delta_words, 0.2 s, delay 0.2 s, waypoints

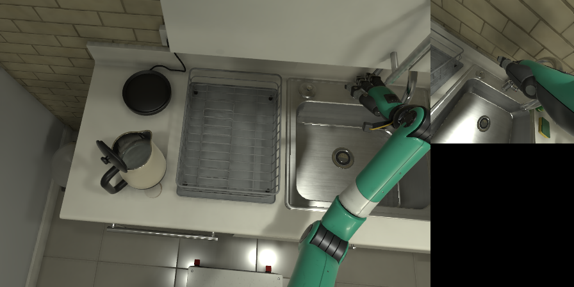R 442 891 395, 0 100 0, 8 0 100, 34, tips 78 124 94, 37 171 128, 6 186 129. Camera 1127, 1 94 33, 100 -1 0

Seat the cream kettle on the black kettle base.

R right 0 close 34t504495504i497430502m500419509
